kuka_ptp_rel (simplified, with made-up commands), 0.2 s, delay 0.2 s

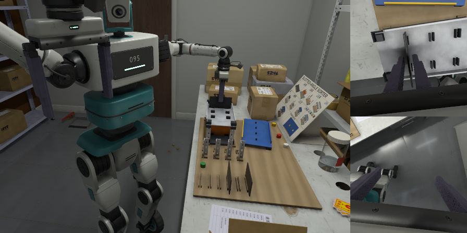R joints -11 130 35 97 -48 101 -152, 371 -347 488, 0 0 -100, 0 -100 0, 128. L joints 105 119 -104 116 83 -92 31, 221 551 187, 0 0 -100, 54 -84 0, 20. Torso joints 401. Base. Camera 833 -583 684, -58 69 -44, 77 64 1

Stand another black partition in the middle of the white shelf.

R: PTP_REL {A1 0.05, A2 -0.09, A3 -0.03, A4 0.04, A5 -0.04, A6 0.02, A7 -0.02}
L: PTP_REL {A1 -0.05, A2 -0.04, A3 2.13, A4 0.28, A5 0.95, A6 -1.86, A7 0.11}
